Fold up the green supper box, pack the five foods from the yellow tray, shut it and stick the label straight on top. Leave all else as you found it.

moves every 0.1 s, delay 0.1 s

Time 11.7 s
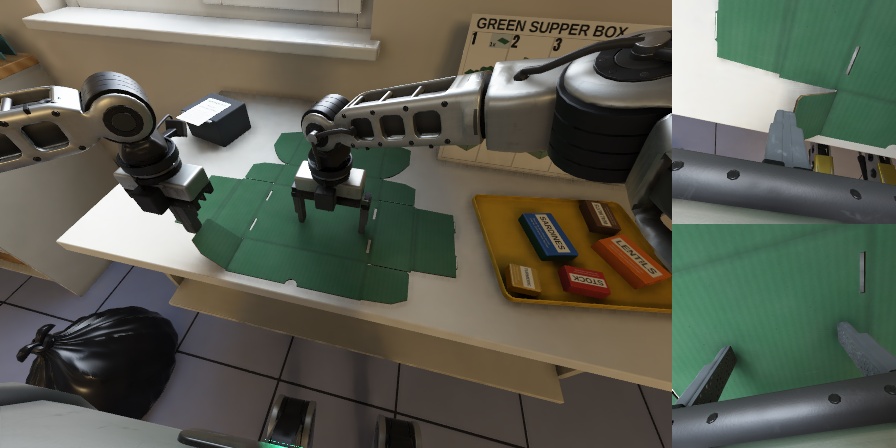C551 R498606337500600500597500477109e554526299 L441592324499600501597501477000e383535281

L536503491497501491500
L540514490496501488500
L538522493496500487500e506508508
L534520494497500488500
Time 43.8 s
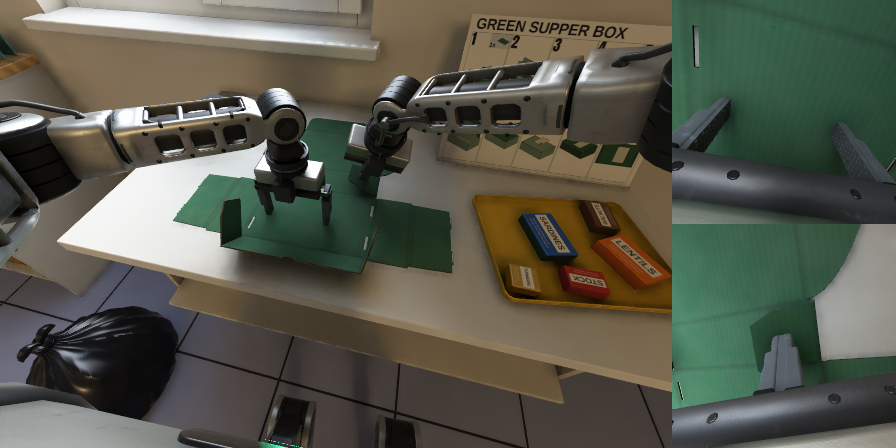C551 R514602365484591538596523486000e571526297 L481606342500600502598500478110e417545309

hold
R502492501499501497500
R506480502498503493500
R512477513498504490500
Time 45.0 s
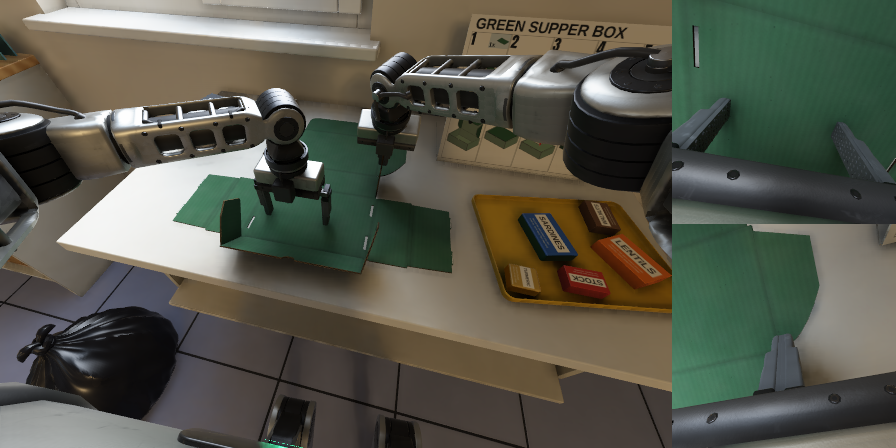C551 R527598376507594533597500478000e559528299 L481606342500600502598500478110e416545309

hold
hold
R498500495
R497497488
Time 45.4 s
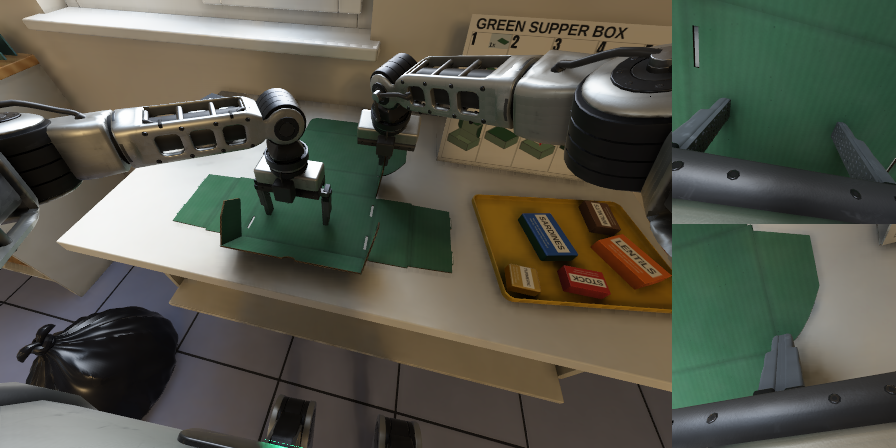C551 R527597375508594533597500478000e560527299 L481606342500600502598500478110e417545309

R496489485501500500500
R494484483
R493483480e511476496
R493483478500500500500
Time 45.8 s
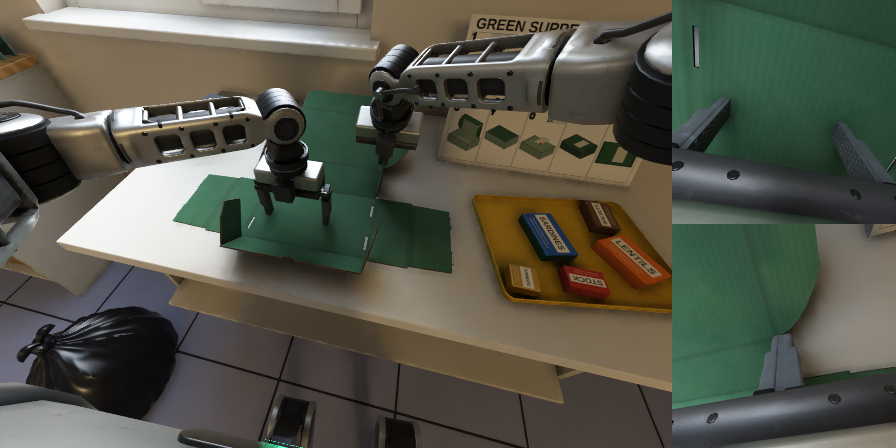C551 R526590369508593536597500478000e566518297 L481605342500600502597500478110e416545309

R493489472
R493494470
R493500469498500500500
R493504469
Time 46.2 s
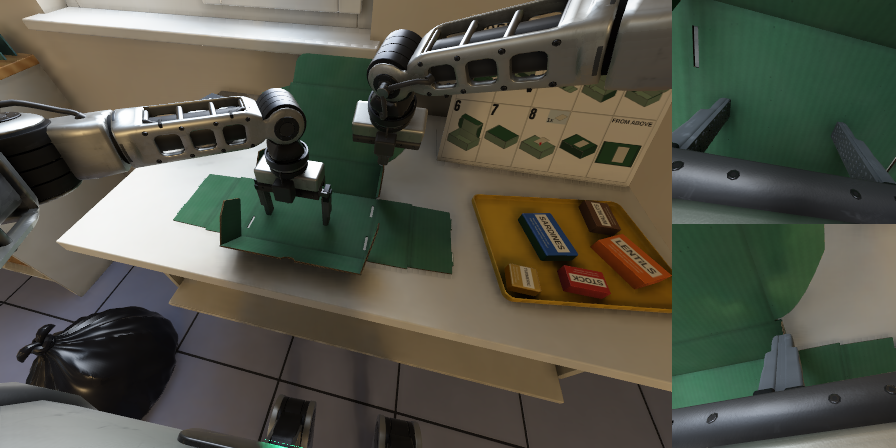C551 R523585358508593537597501478000e571509295 L481606342500600502597500477110e417545309

R492509469499500500500
R493513471
R495517479
R497519488
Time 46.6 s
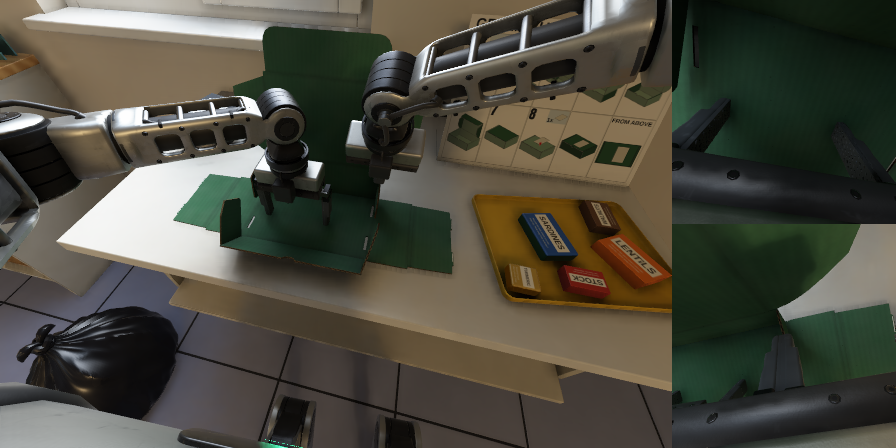C551 R521587347508592538597501478000e573507294 L481605342500600502597500477110e417545309

R498516495
hold
hold
L499499498498501500475
L498479498498504500500
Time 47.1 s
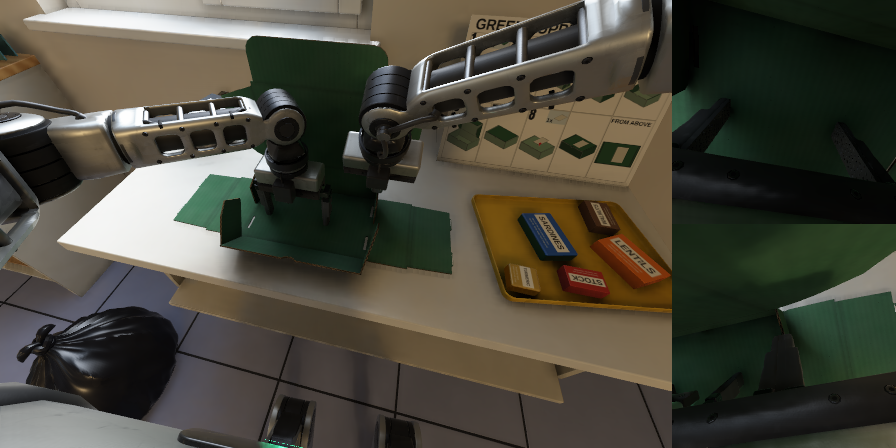C551 R520589345508592537597501478000e573507294 L481606342501600502597500477110e417545309

L490455502500515500500
L481444504500528500500
L476451500499538500500e481472494
L475463495499542501500
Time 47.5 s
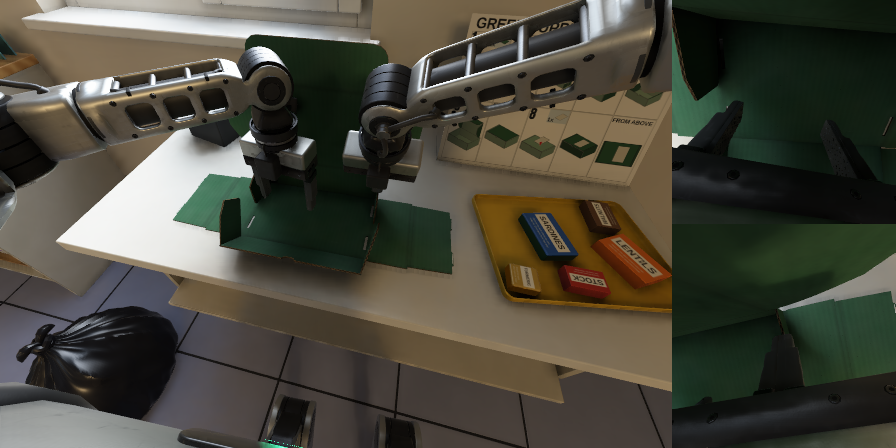C551 R520588345508593537597500478000e573507294 L476587341501600501587500451085e410535307

L474479490499543501500
L475491486499544500500
L475497484500544500500
L475497483500544500500
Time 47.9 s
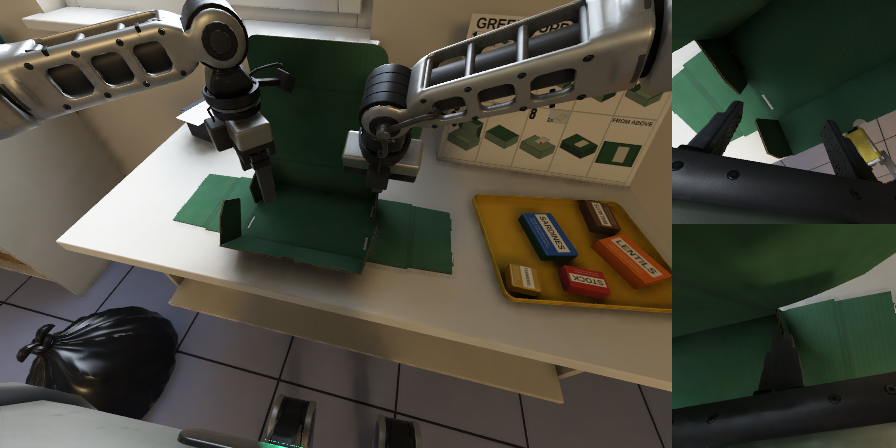C551 R520588345508593537597500478000e573507294 L465579336500600500540500408085e400532301

L475497483499544500500
L477497485499542501500
L486499491500527501500
hold
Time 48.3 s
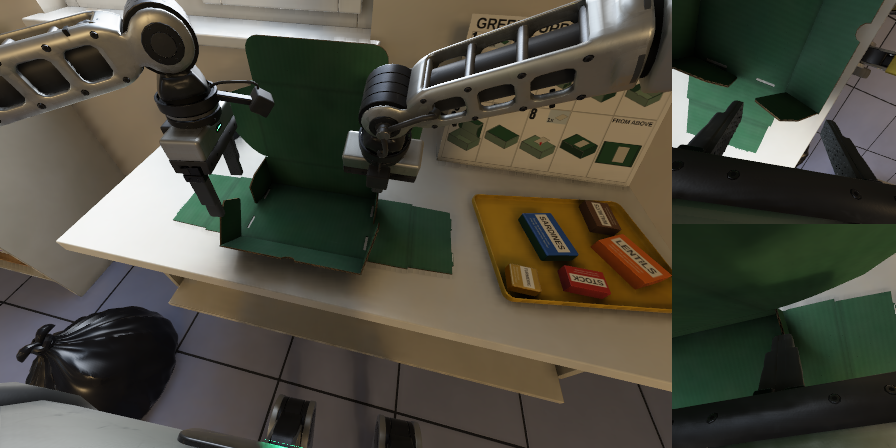C551 R520588345508593537597500478000e573507294 L455577329500600500481500402085e392532294

hold
L500501502
L499503502
L499513503
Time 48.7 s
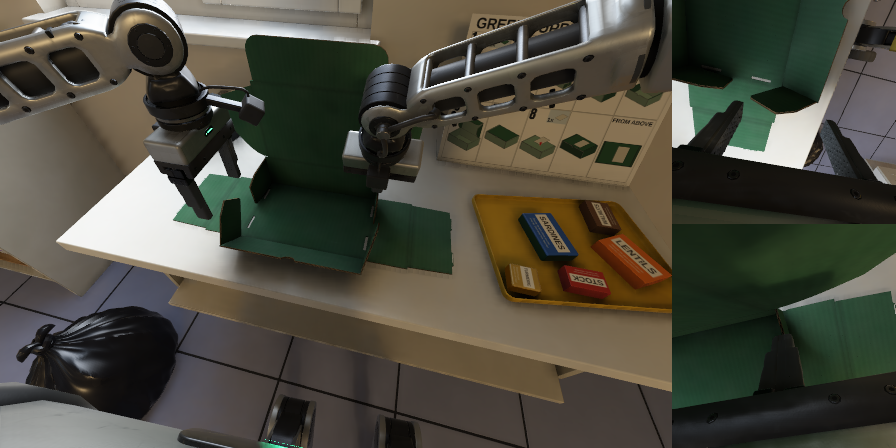C551 R520588345508593537597500478000e573507294 L454577328500600500477500403085e392532294

L499524504e498504498
L501527508
L503522513
L505514518
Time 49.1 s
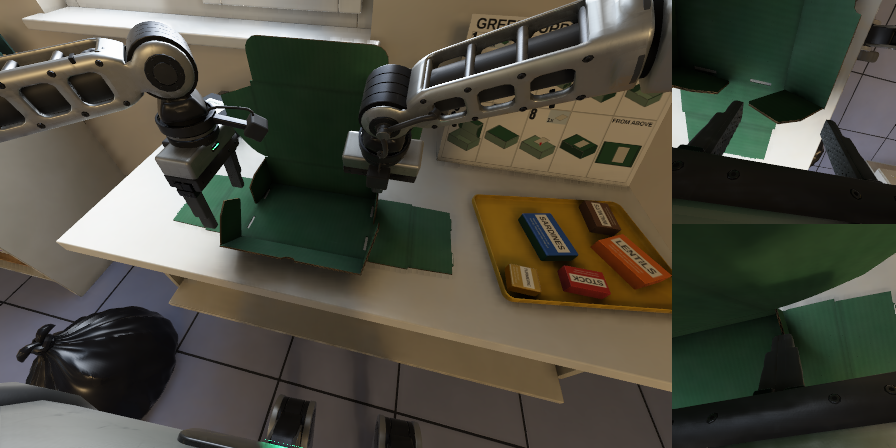C551 R520589345508593537597500478000e573507294 L455586331500600500478500403085e393534294

L505506522
L505502522500500499500
L504504521
L504507519
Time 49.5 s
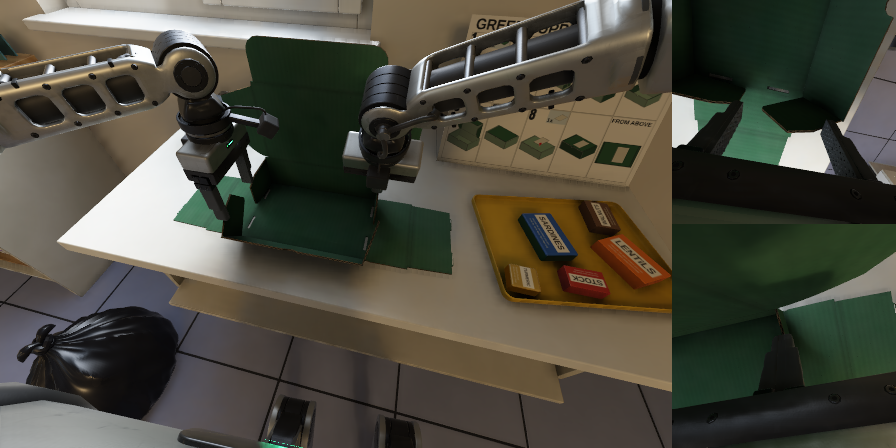C551 R520589345508593537597500478000e573507294 L456587338500600499478499403085e398535299

L503509518
L503512517
R501509502 L503514516
R502499504497500500500 L502515512
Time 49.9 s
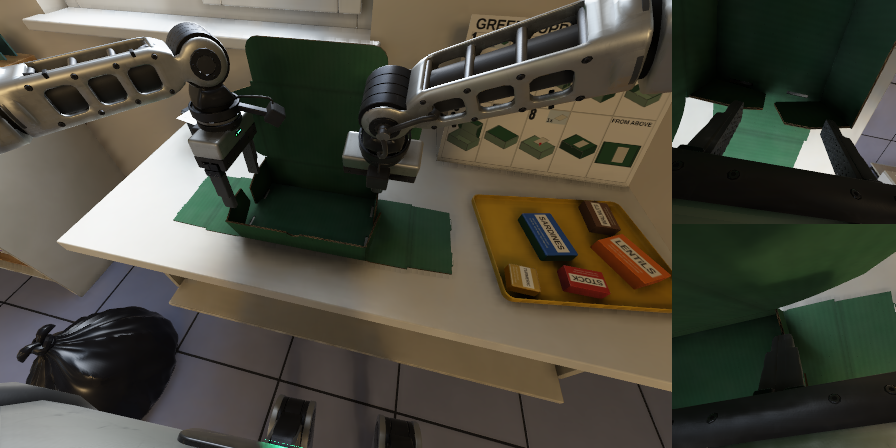C551 R520589345508593537597500478000e573507294 L458588345500600499478499403085e402536302

R505489505494500501500 L501515508
R518487497492500502500 L500514503
R533492486491500502500
R542500479490500502500e538495484
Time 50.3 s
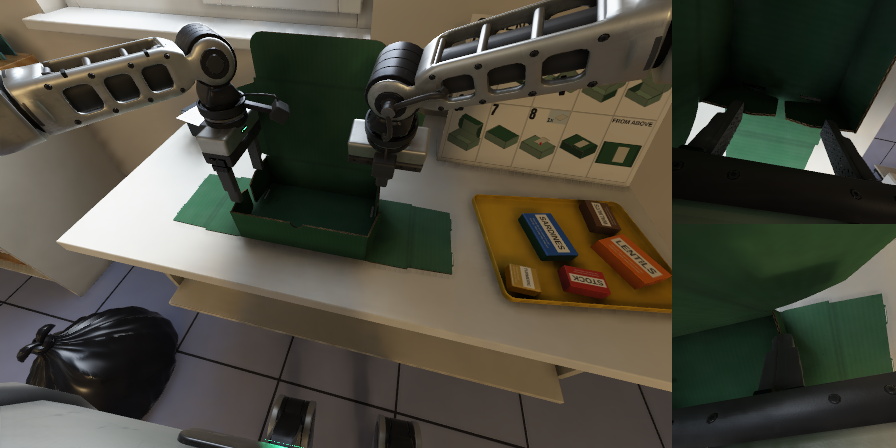C551 R526585344507596529597500478000e580506291 L459589348501600500478500403084e403536303

R544505476490500502500
R543508476490500502500
R543510477490500502500
R541516479490500502500
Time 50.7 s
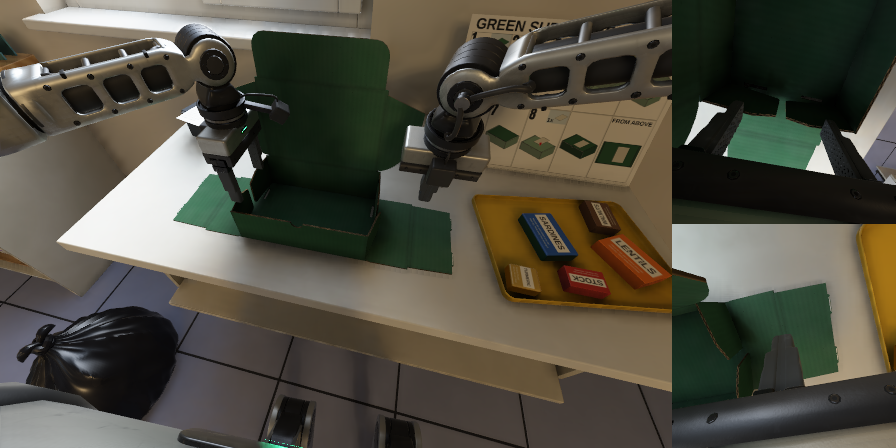C551 R544586334503599515598500478000e597506283 L459589348501600501478501403084e403536302

R537522482490500502500
R530526487491500502500
R522526492493500501500e509512496
R512518497496500500500
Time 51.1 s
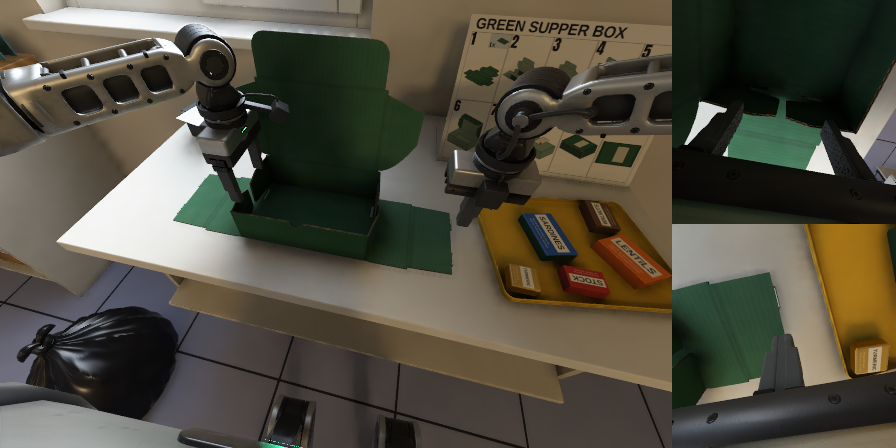C551 R558595326500600502598501478000e605513278 L459589349501600501478501403084e402536302

hold
hold
hold
hold
L499513499498499501490
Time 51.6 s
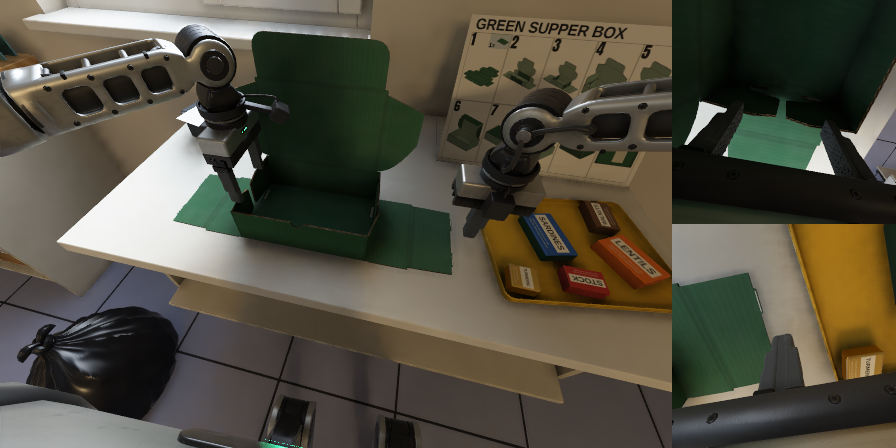C551 R560598326500600500598500478000e605513278 L459589349501600501478501403084e403536302

L499514499
L499514499
L500513500
hold
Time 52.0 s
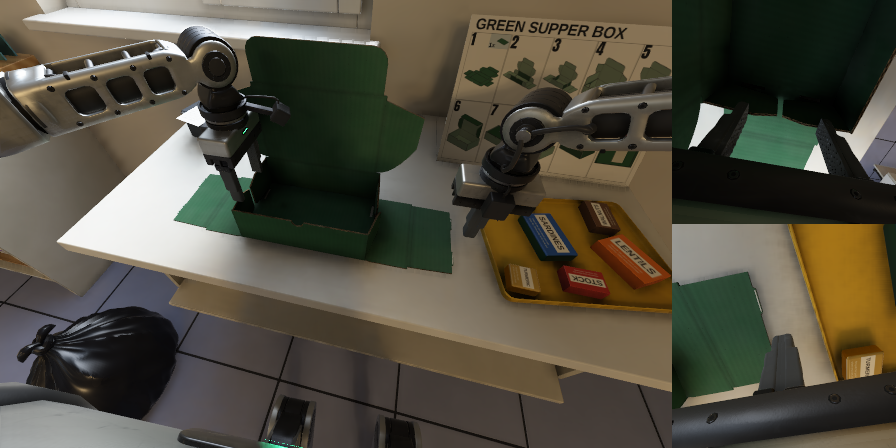C551 R560598326500600500598500478000e605513278 L459589348500600500478500402074e403536303

hold
L500514500
hold
L500515500
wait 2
R498511502
R496521502
R496524502
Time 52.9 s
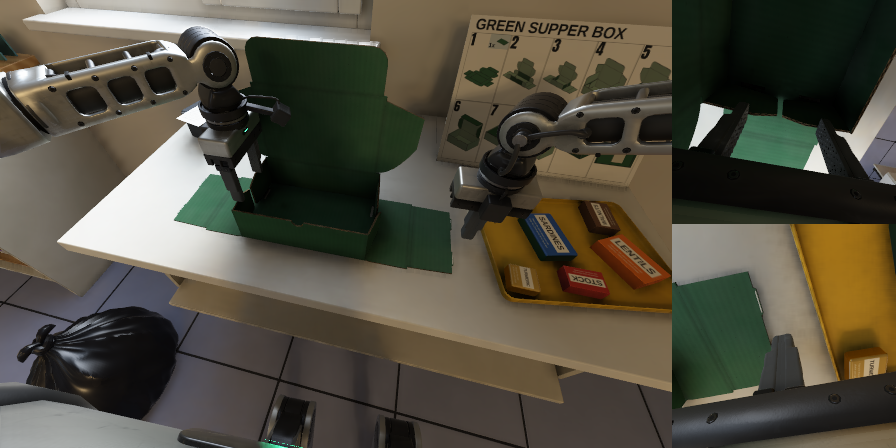C551 R560602326500600500598500478000e604515280 L459589348500600500478500402074e403536303

R496519502499500501500
R492511503
R489504504
R490502504500500500500
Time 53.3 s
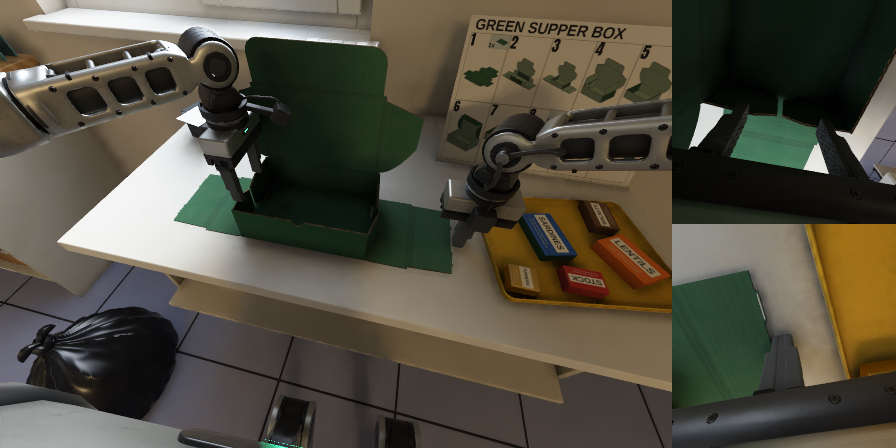C551 R557607327500600500597500478000e602518282 L458589348500600500478500402074e403536303

R493499503
R493492502 L500515500500500499500
R492485502
R490480503
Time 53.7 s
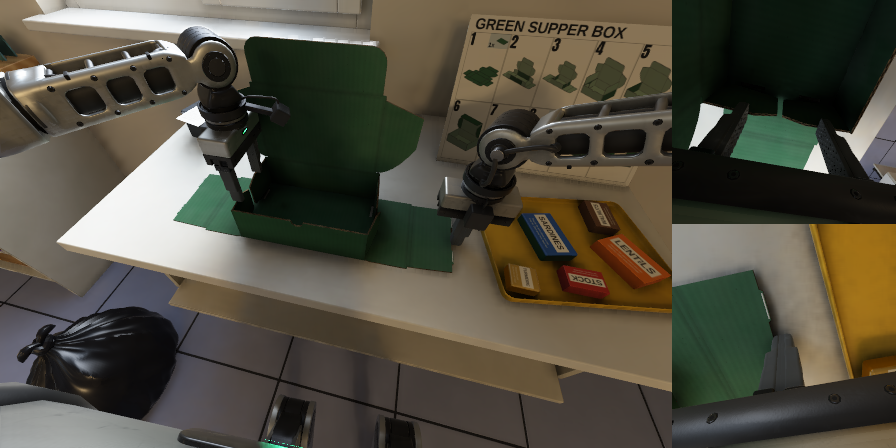C551 R557604327501600499597499477000e602516282 L458589348500600500478500402074e403536303

R489479504
R486480505501500504500 L500515500
R484483505502500508500
R482488506503500512500e508499493
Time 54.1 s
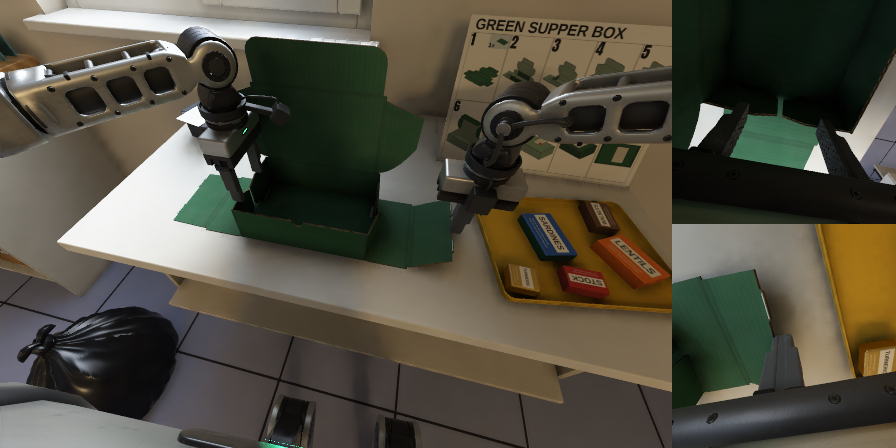C551 R553595327497600500597503478000e602513281 L458589348500600500478500402074e403536303

R481494505503500516500e511504491
R479502506504500519500
R480509505504500518500
R483504505503500513500
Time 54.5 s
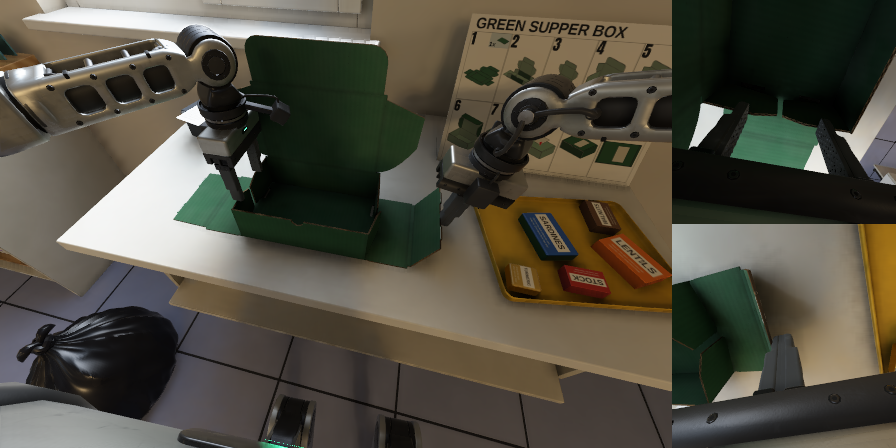C551 R546594329473596506594527478000e607517277 L459589348500600500478500402074e403536303

R485496504502500508500
R481485505
R476478506
R471477507
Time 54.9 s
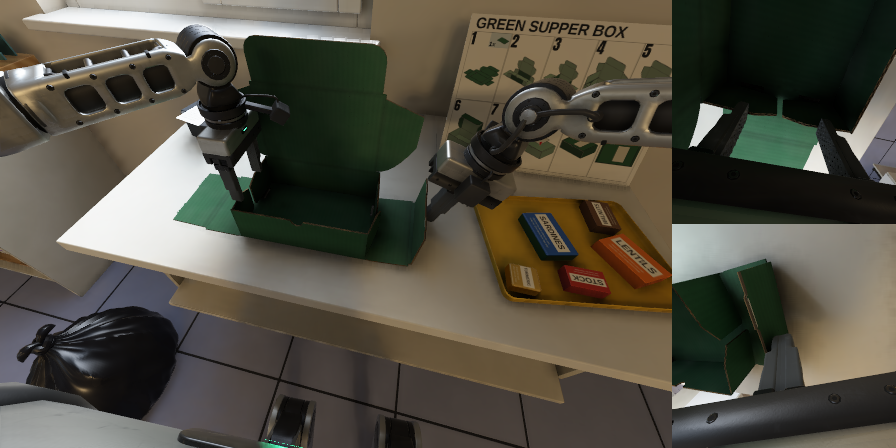C551 R538589330467594508592534479000e606516279 L458589348500600499478499402075e403536303

R471481508499500498500
R470486509499500497500
R470490510499500496500e472488517
R481496507
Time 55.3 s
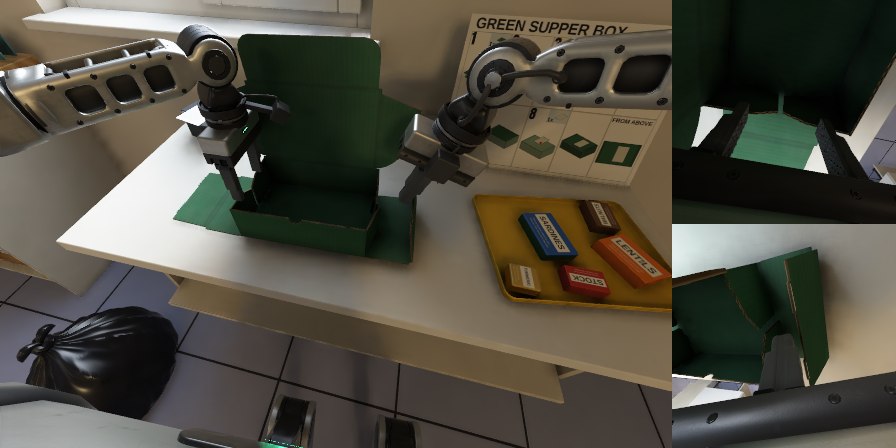C551 R526582333470595507593530479000e596512285 L459589348500600500478500402074e403536303

R493500503
hold
R500501502
hold
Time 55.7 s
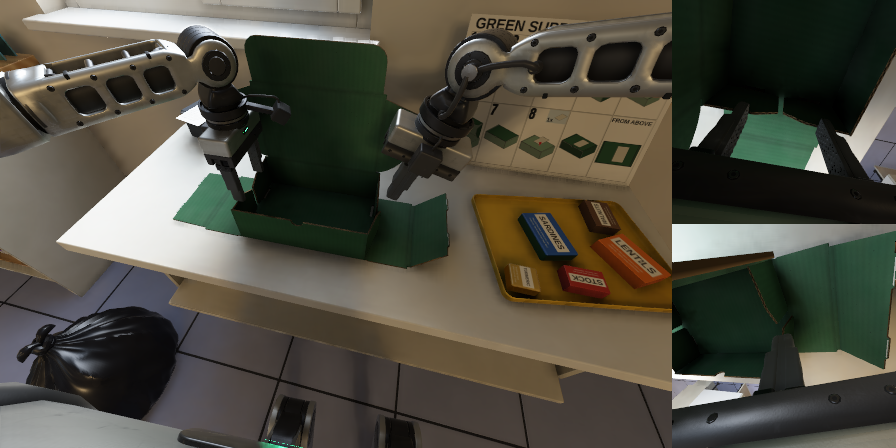C551 R524582334471596506593529479000e594511286 L459589348501600500478500402074e403536303

hold
R510502499
R524502495500500501500
R538503492500501502500
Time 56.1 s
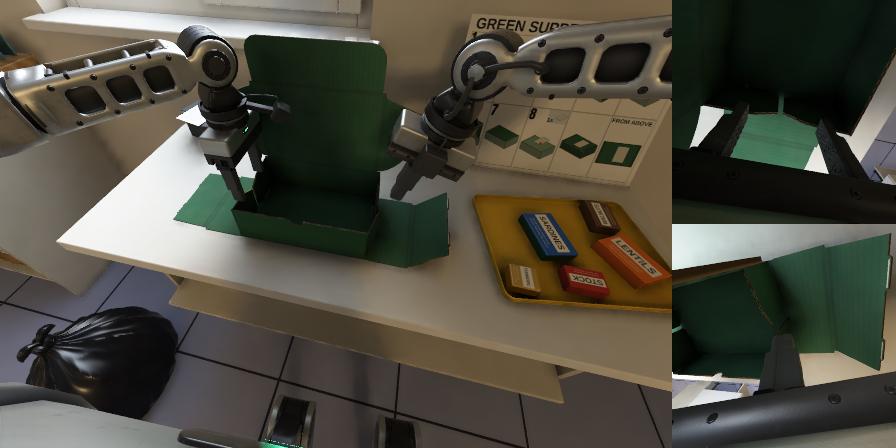C551 R529582333471595507593530479000e598512284 L459589348501600500478500402074e403536303

R546503490500501502500
R549504488500500502500e536505467
R549505488500500502500e533505465
R539517491501500504500
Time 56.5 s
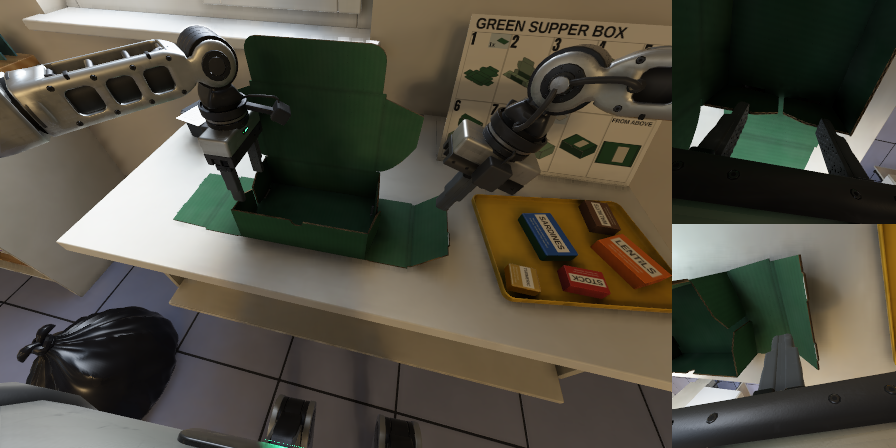C551 R549583327467594508592534478000e613514270 L459589348501600500478500402074e403536303

R525534495501500507500
R503539501501500508500
R483533507502501508500
R470520510502500507500
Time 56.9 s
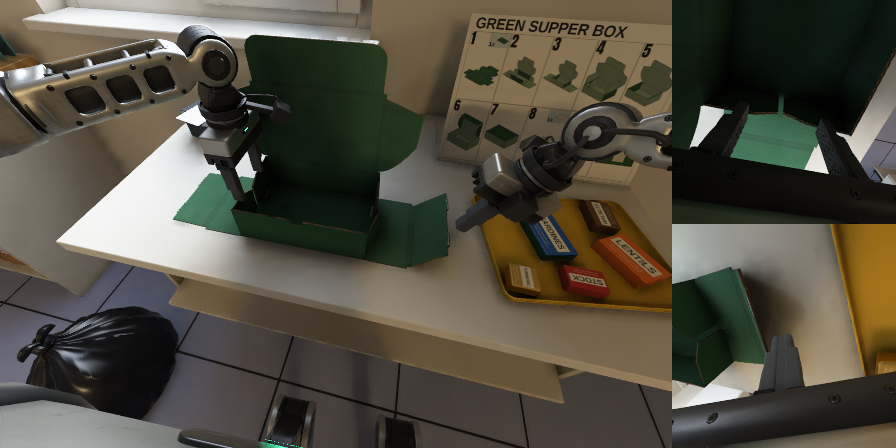C551 R552597327457590510587544479000e617524267 L459589348501600500478500402074e403536303

R467508510501500505500
R472495509e488496515
R480487507e491489510
R480481507499500498500
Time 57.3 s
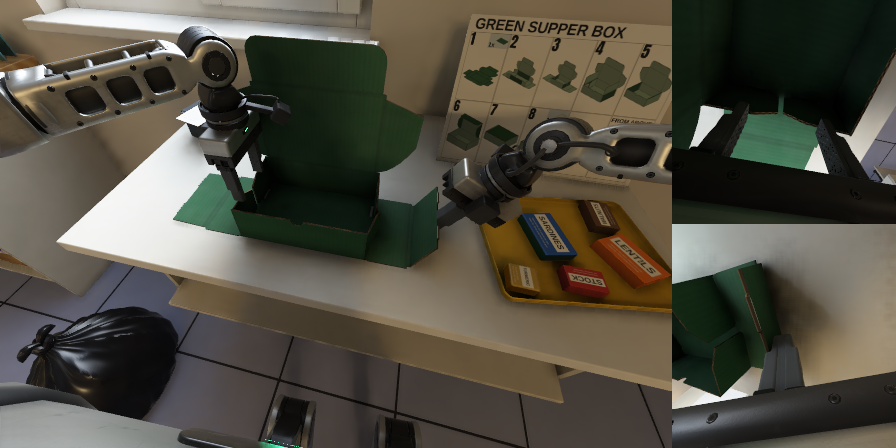C551 R542596330453588511585548479000e612524273 L459589348501600500478500402074e403536303

R480477507499500494500
R477476508498500492500
R474477509498500491500
R471481510498500491500
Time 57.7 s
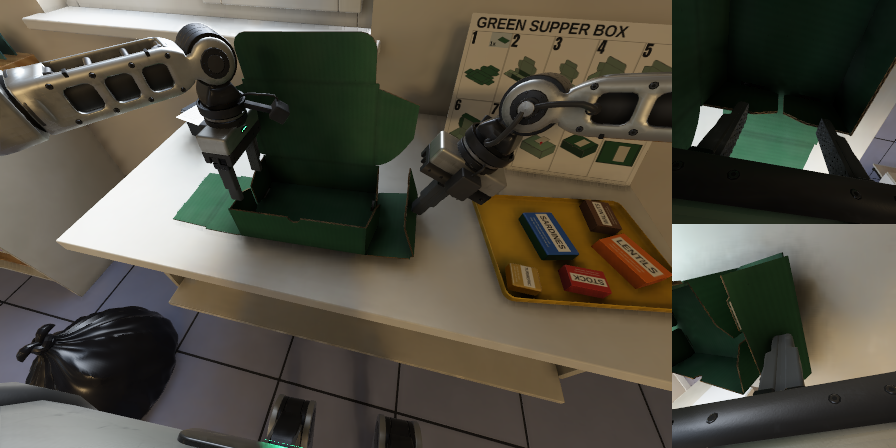C551 R533586332463592509590538479000e604515280 L458588348500600499478499402074e403536303

R470485509498500491500
R477491507498500494500
hold
hold
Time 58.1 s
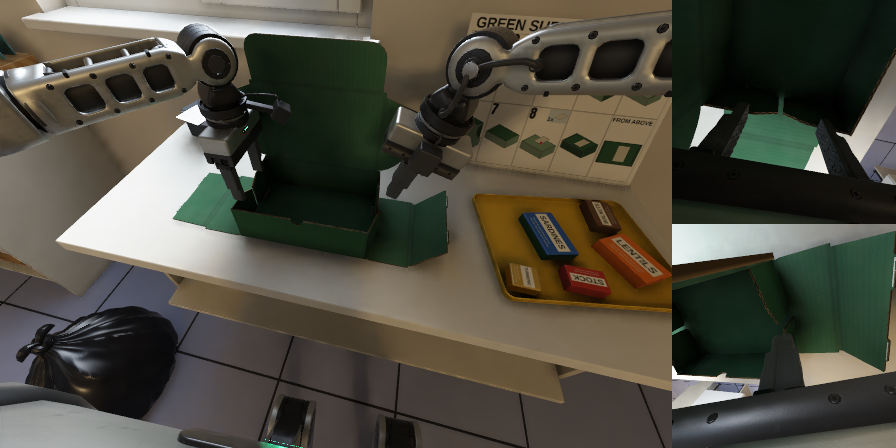C551 R524581334471596507593530478000e593511287 L459589348501600500478500402074e403536303

hold
hold
hold
R511500498500500501540
R524499495501500504540e524500484
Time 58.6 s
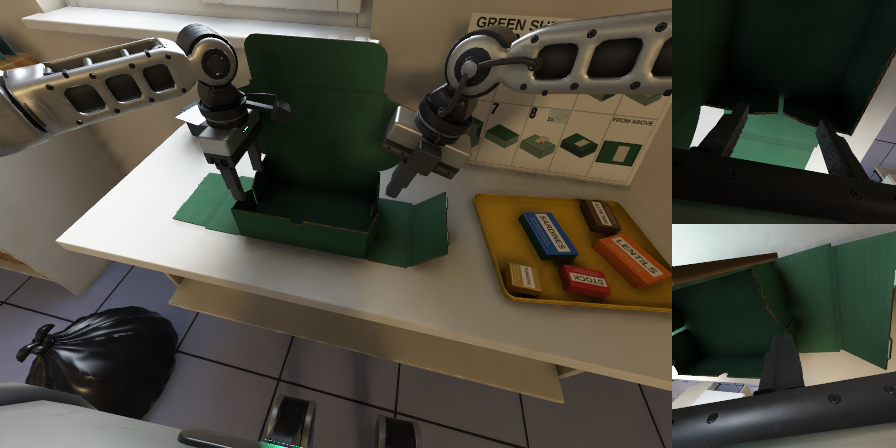C551 R524581334471595507593530478000e595511285 L459589348501600500478500402074e403536303

R534498493501500506540
R538498492501500507527
R539503492501500507500
R535511493501500507500
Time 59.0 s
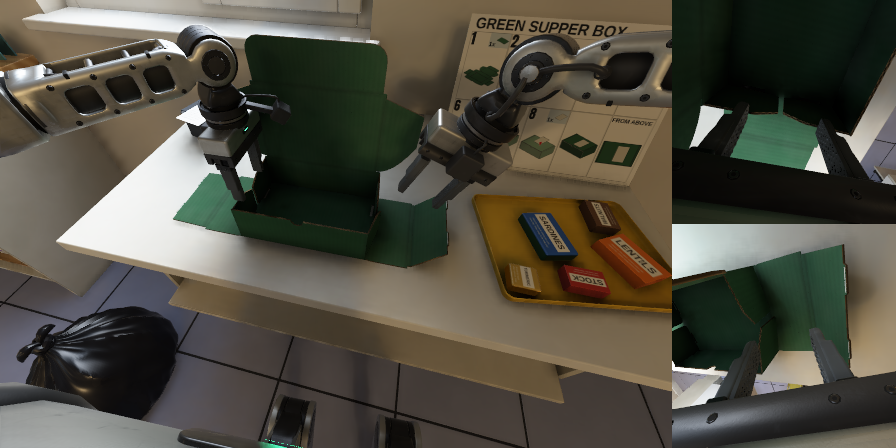C551 R539580330462592509590539479058e610514274 L459589348501600500478500402074e403536303

R517523498
R497532502500499501500
R488533504500499500500e491511513
R490528504e492508511
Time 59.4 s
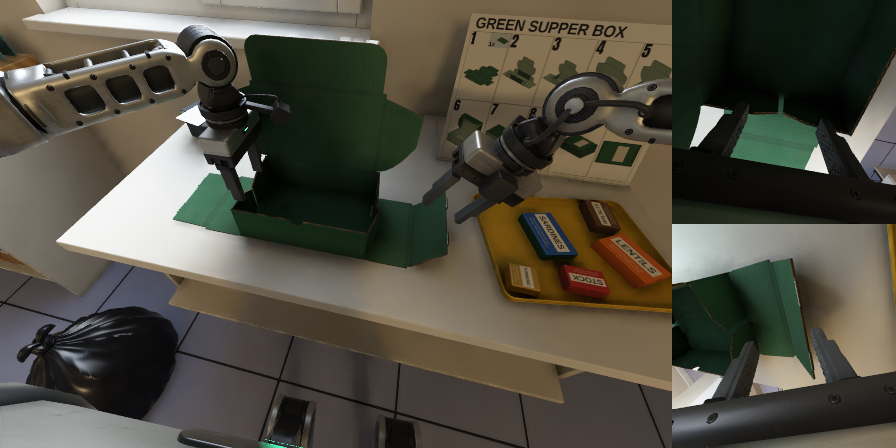C551 R544590329458590510588543480058e612521273 L459589348501600500478500402074e403536303

R495516504
R498507502
hold
hold
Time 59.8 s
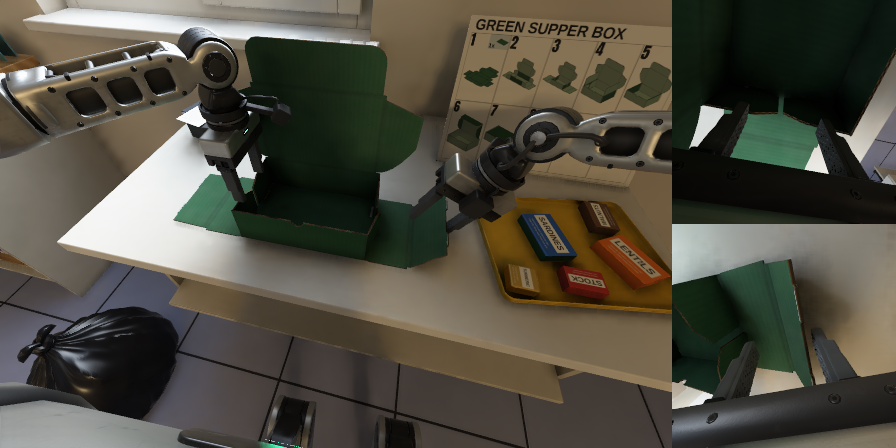C551 R542597330457590510588544480058e611523274 L459589348501600500478500402074e403536303

R500500501500500500460
R500500501500500500460
R499501502499500500460
R499501502499500500475
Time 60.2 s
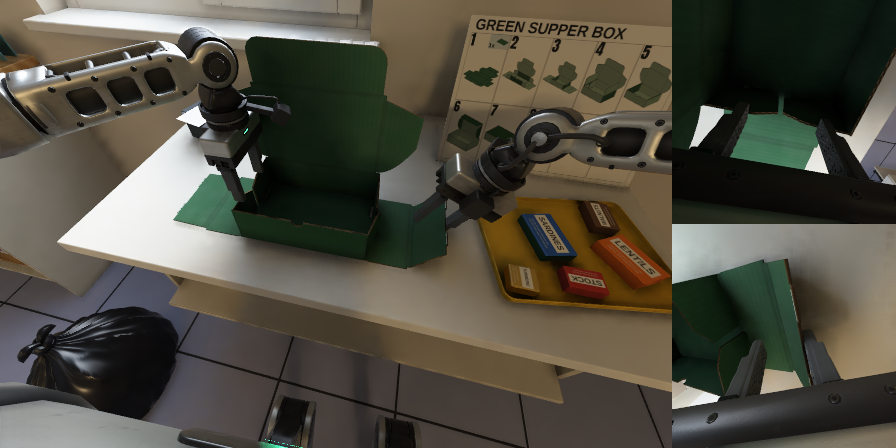C551 R542596330457590510588544480015e611523274 L459589348501600500478500402074e403536303

hold
hold
hold
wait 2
R497497502499501497500
